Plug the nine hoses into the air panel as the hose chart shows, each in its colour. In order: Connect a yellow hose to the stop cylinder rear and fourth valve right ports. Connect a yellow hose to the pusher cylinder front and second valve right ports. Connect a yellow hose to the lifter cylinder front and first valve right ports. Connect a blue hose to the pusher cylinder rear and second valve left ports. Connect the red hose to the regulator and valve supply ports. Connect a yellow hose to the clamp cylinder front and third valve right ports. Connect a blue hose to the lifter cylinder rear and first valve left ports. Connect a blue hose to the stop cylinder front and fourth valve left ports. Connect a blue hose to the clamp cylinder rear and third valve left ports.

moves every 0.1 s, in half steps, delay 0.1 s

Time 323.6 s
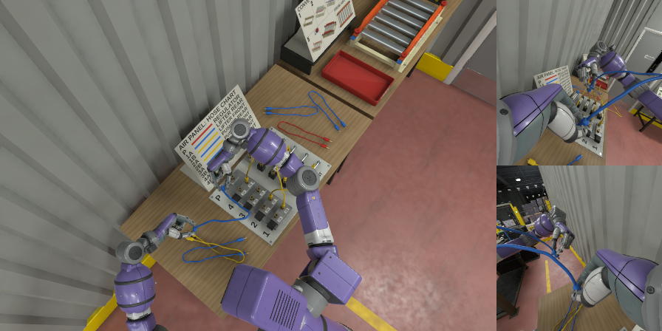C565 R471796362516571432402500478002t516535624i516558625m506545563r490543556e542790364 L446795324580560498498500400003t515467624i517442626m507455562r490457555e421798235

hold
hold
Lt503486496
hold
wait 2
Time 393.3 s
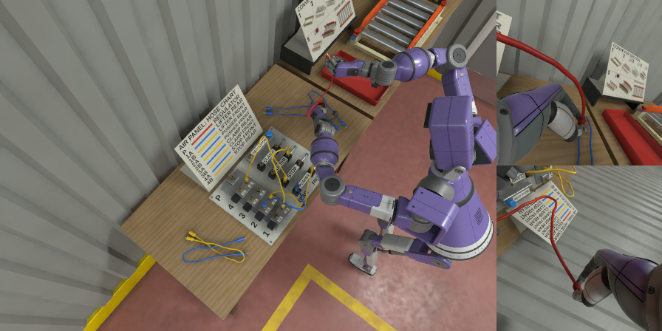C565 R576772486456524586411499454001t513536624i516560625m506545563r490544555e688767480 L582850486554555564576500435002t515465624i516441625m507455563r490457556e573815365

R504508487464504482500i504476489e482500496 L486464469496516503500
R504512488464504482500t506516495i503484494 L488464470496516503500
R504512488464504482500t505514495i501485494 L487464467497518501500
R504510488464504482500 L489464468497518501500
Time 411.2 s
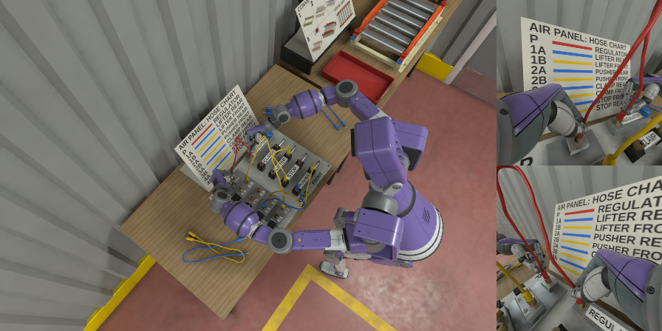C565 R495863435479571433404498528000t516539625i517551626m507545562r489543556e599813475 L473863405550571550570501428000t516464626i517448626m506455563r489457556e523823320

hold
R500530500t502527488i505474487m500500501r501500501 Lt503470487i505527487m500500501r501500501
R500528500t500512495i501490495m500499505r501499504 L498526499t501485494i502511495m500501505r501501504
R500522500t499495499i499509500m500498508r501497507 L498522499t500503498i499492499m500502508r501503507
R500518500t499489500i498519501m500499507r500499506 L500516500t499509499i498485500m500500506r500501506
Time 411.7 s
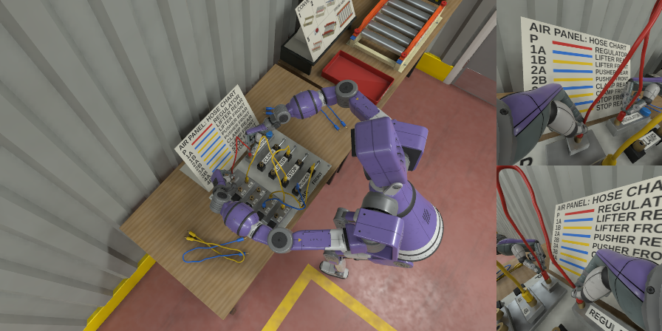C565 R495862435479571433404498528000t516538625i517551626m507545564r490543557e599813475 L473863405550571550570501428000t516464626i517448626m506455564r490458557e523823320

R500514500500500496500t499487500i498517500m500500506r500499506 L500510500498500499500t498511499i497485499m500500506r500501506
R502504501499500497500t499489500i497518500m500500505r500500504 L498498499t497512500i497485499m500500502r500500504
R500482504t500496500i499505499r500499503 L496482498t499505500i499495500m500500502
R505478509t500501500i500499500 L495478493t500501500i500500501m500500502
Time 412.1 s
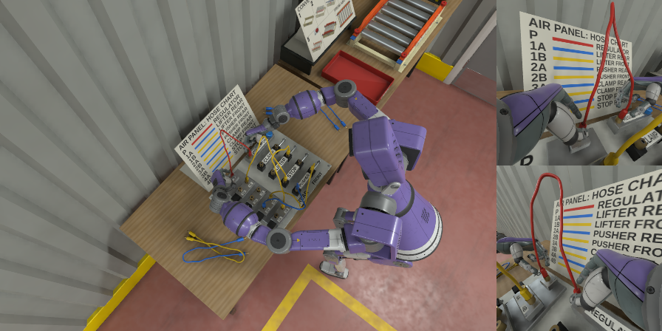C565 R495864435480571433404500528014t515526624i515568625m507544572r490541564e599813476 L472864405550571549570500428014t515473624i515432625m506456572r490460565e523823319

R507476521t500502500 L487476485t500498500i500503501r500500501
R512470530 L479470474t500498500
R520454537i500498500e528478516 L477454464
R530440535e535468520 L484442456i500501500
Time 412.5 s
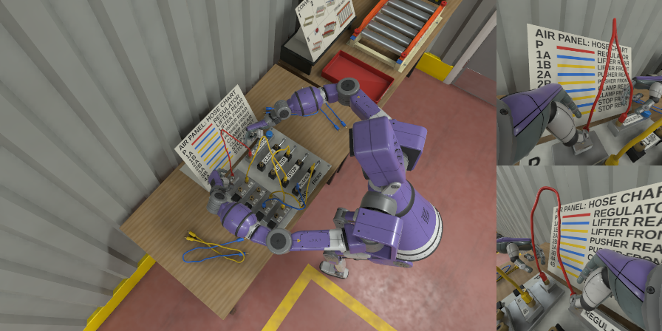C565 R496858439480571433404500528014t515527624i515568625m507543574r490540566e602811477 L470858402550571549570500428014t515474624i515432626m506456574r490460566e522820318

R542426532e547462523 L492426449e497460452
R548416528e554462522 L498416445e499456444
R547406523e549462518 L502406450499500502500
R539404515e543462512 L507404459496502504500
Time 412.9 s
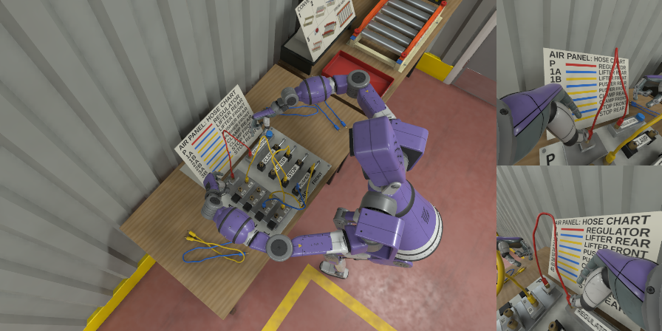C565 R504843446480571433404499528013t515527624i515567625m507543574r490540566e611803482 L467843392550571549570500429014t515474624i515433626m506456574r490460566e521812310

R530402511500496500500 L507400472488506510500
R521398506 L508394484483508516500
R513396504500494500500 L509392495481510520500
R508394502 L511390501480512522500
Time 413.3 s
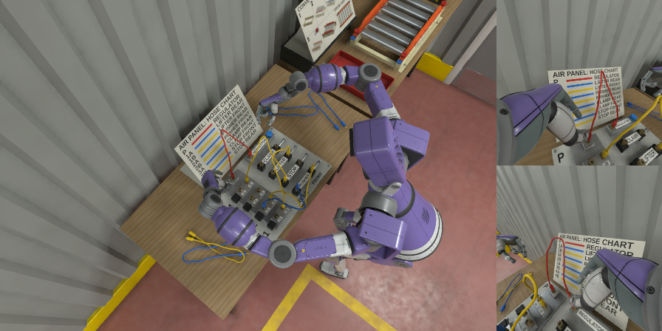C565 R511822449480572433404499527013t515527624i515567625m507543574r490540566e618796484 L469822385546578542568500426014t515474624i515433626m506456574r490460566e521801304

R509404500501494498500e492462494 L513400504480512523500e504426524
R512420499501494498500e495462493 L514418503479512525500e511432519
R515442501500494500500 L519442503480512528500
R519468503500494500500 L521464502479512530500
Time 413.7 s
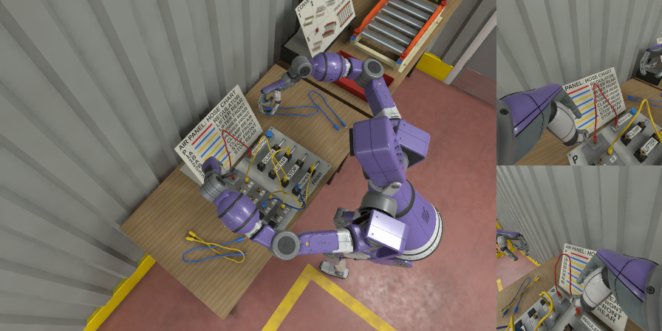C565 R514802449484572432403500523013t515527624i515567625m507543574r490540566e617789482 L471802384534590527561500421014t515474624i515433626m506456574r490460566e522786309

R521486502500494500500 L524484501479512530500
R524494501500494500500 L526492502480514531500
R524498501500494500500 L527498500480514531500
R522498500 L527496500480512531500
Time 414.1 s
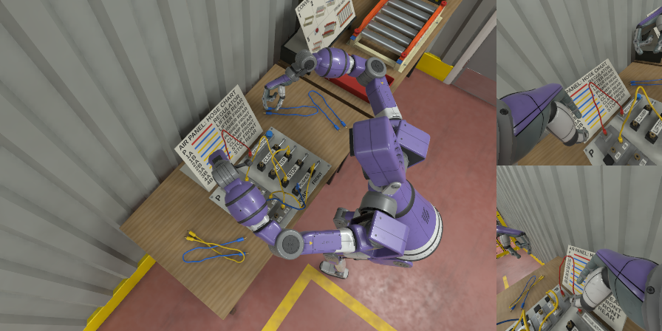C565 R518797449486572432402499519013t515527624i515567625m507543574r490540566e620788483 L475797384515598510554501416014t515474624i515433626m506456574r490460566e524780307

R521498502501496498500 L527498500482512531500
R523498503501494498500 L527498500482512531500
R524498501500494500500 L525498499483512530500
R524498501500494500500 L528498498484512532500
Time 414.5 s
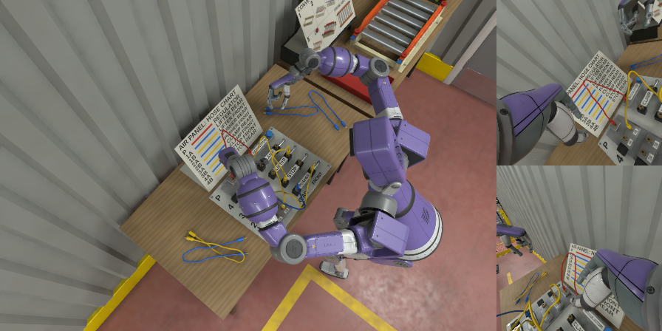C565 R523797449489572432401500516013t515527624i515567625m507543574r490540566e623788484 L480797383492600496546501411014t515474624i515433626m506456574r490460566e525778303

R523498503502494501500 L528500498486512533500
R524498501502494501500 L528500498486514533500e511486478
R524498501501494498500 L528498498486514533500
R524498501501494498500 L528500498486512533500
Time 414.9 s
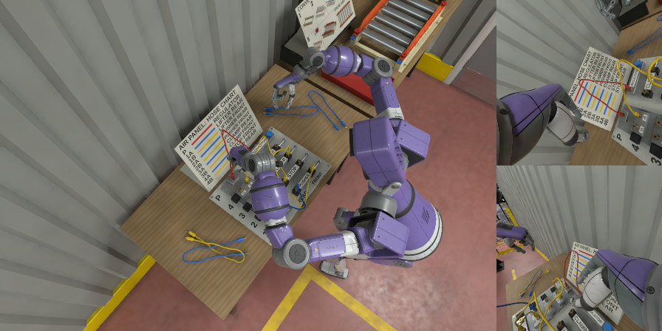C565 R529797450491573432401499512013t515527624i515567625m507543574r490540566e627789484 L485796383467594488537501407014t515474624i515433626m506456574r490460566e527775298

R522498500500494500500 L528502498488512534500
R523498503500494500500 L526502497489512532500
R521498502500494500500 L526500497491512531500
R520498501 L523500498492510530500
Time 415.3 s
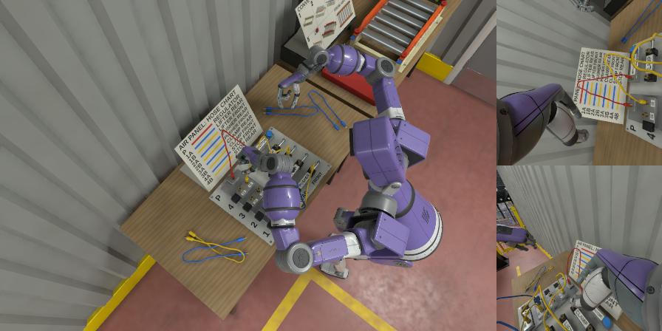C565 R534796450495573432400499507013t515527624i515567625m507543574r490540566e630790485 L489796382444581484529501404014t515474624i515433626m506456574r490460566e529774295

R515498501501496498500 L516502499494508521500
R509498500 L510502498494506513500
R503500499500498500500 L503502499497502505500
hold
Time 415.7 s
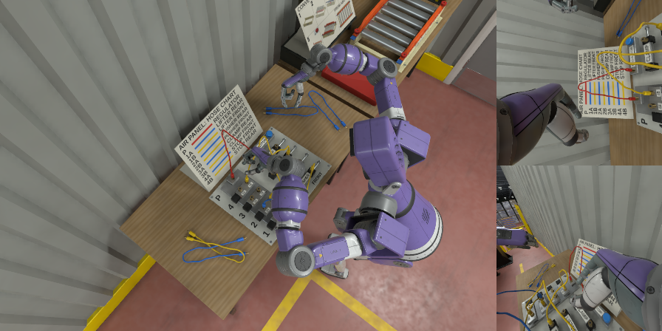C565 R537796450497573432400500505013t515527624i515567625m507543574r490540566e631790485 L493795382430570484523500403014t515474624i515433626m506456574r490460566e530774292

L500500500
hold
R500500500
B499501499
B499503498
B499506498
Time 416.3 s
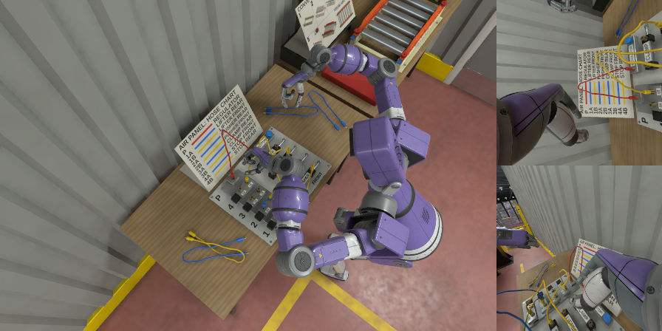C565 R537796450497573432400500504013t515527624i515567625m507543574r490540566e632790485 L493796382430570484523500403014t515474624i515433626m506456574r490460566e530774292

B498508497
B498511495
B497513494
B497515493
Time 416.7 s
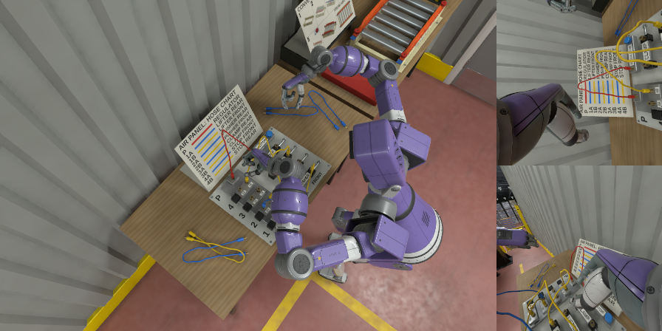C565 R538796448496573432400500505013t515527624i515567625m507543574r490540566e632790481 L492796380430570485522500402014t515474624i515433626m506456574r490460566e528774290

B496517492
B496520491
B495522490
B495524489
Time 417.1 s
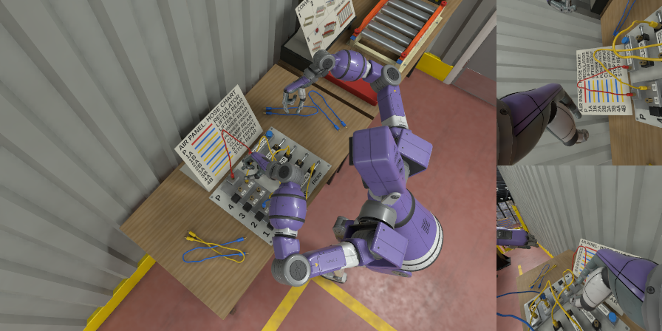C565 R538796443495573432400500508013t515527624i515567625m507543574r490540566e634790474 L492795376429570486519500402014t515474624i515433626m506456574r490460566e526774285

B494526488
B494527487
B494529486
B493531486
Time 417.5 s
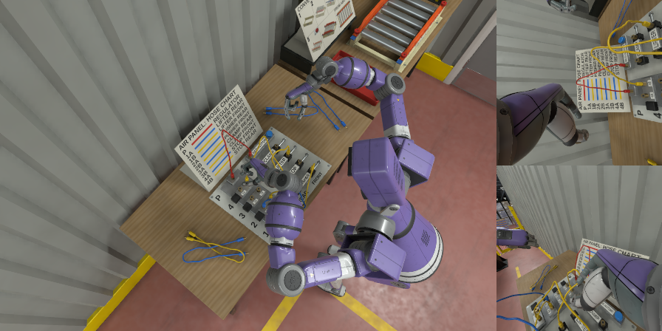C565 R539796435492573432401500511013t515527624i515567625m507543574r490540566e636790463 L490795370429570489516500401014t515474624i515433626m506456574r490460566e521774278

B493533485
B493535484
B492536483
B492537483
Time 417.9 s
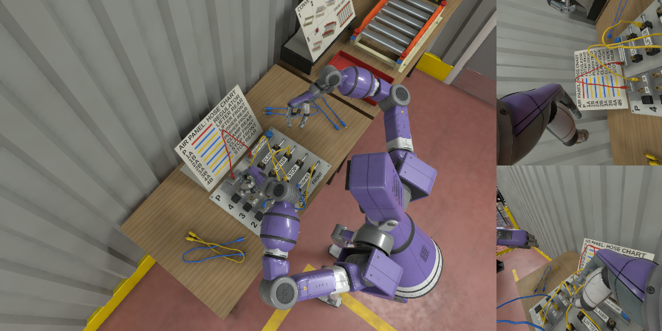C565 R540796425489573433401500516013t515527624i515567625m507543574r490540566e638790450 L488795362429570492512500401014t515474624i515433626m506456574r490460566e515774270

B492537483
B492539482
B492540482
B492540482
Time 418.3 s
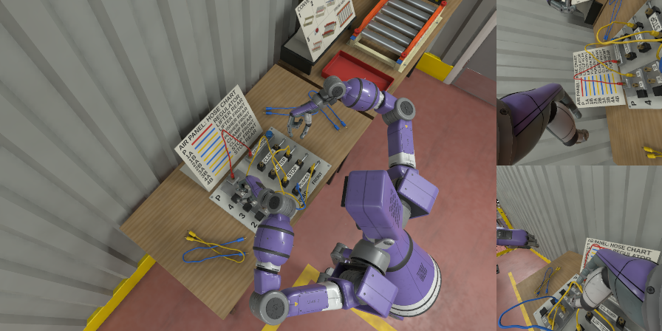C565 R541796414486573433402500521013t515527624i515567625m507543574r490540566e640790433 L486795354428570495506500400014t515474624i515433626m506456574r490460566e508774260

B491541481
B491541481
L502500501 B491542481
B491542481
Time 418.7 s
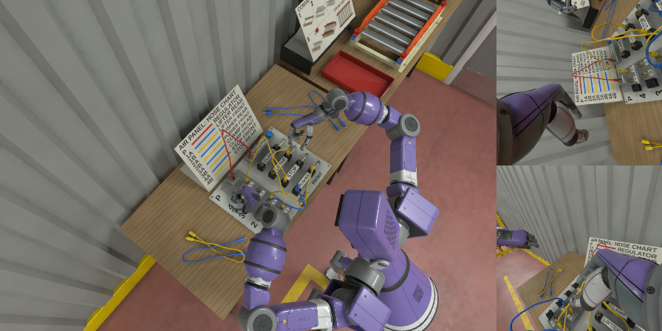C565 R541796402482573434403500526013t515527624i515567625m507543574r490540566e640790415 L482795345428570499501500400014t515474624i515433626m506456574r490460566e499774250

B491541481
B491542480
B492541481
B492541481
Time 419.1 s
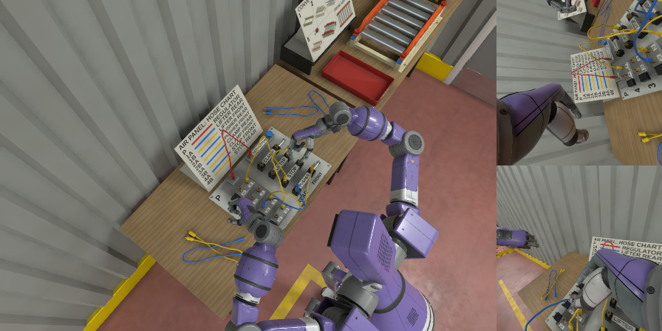C565 R540796389478573435405500531013t515527624i515567625m507543574r490540566e640790397 L478795335428570504495500400014t515474624i515433626m506456574r490460566e490774240

B492540482
B491540481
B491539482
B492538483
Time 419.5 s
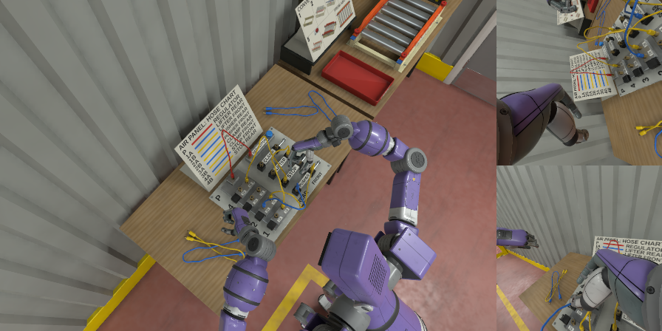C565 R538796377475573437407500537013t515527624i515567625m507543574r490540566e639790380 L474796327429570507490500401014t515474624i515433626m506456574r490460566e480774231

B492538483
B493536483
B493534484
B493533485
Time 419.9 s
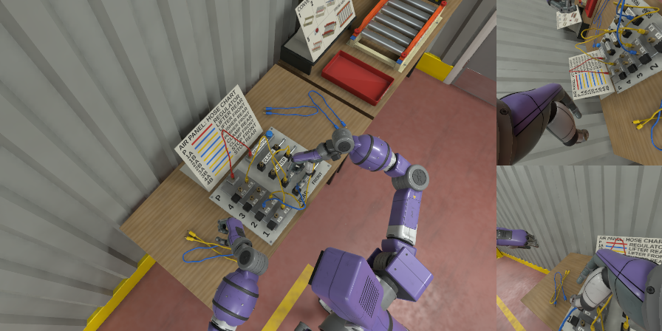C565 R536796366472573438409500541013t515527624i515567625m507543574r490540566e637790364 L469796319429570511485500401014t515474624i515433626m506456574r490460566e471774223

B493532485
B493530486
B494527487
B495525489
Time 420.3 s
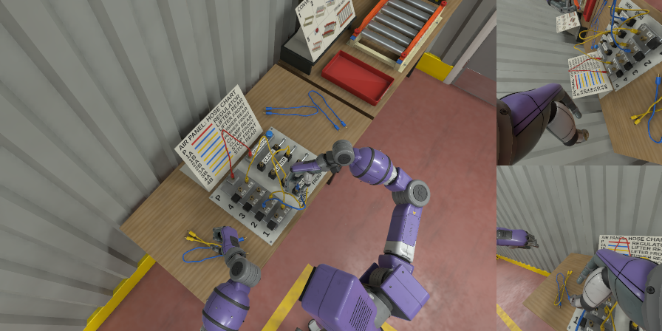C565 R534796357469573439411500545013t515527624i515567625m507543574r490540566e634790350 L465796313430570514481500402014t515474624i515433626m506456574r490460566e462774217

B495524489
B495522490
B495520491
B496517492
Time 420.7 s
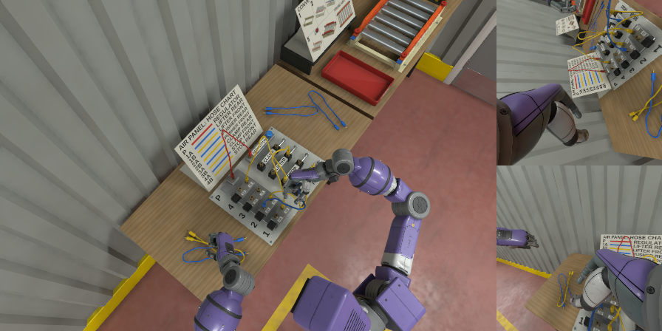C565 R532796350467573440412500548013t515527624i515567625m507543574r490540566e632790340 L462796308430570516477500403014t515474624i515433626m506456574r490460566e456774212

B497516493
B497513494
B498511495
B498508496
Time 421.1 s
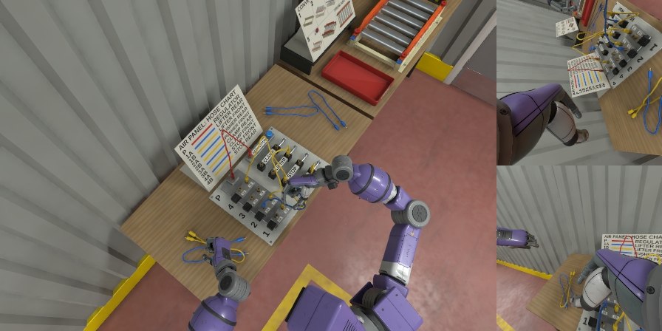C565 R531796345466573441413500550013t515527624i515567625m507543574r490540566e631790333 L460796305430570518475500403014t515474624i515433626m506456574r490460566e452774209

B499506497
hold
hold
hold
